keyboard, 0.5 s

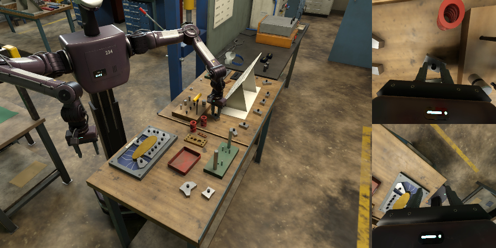R -419 744 730, 0 100 0, -97 1 -24, 59. L 168 929 1234, 0 100 0, -76 0 64, 31. Base. Camera 1826, -1 63 77, 100 2 0

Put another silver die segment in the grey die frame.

L> d1 f2 x28
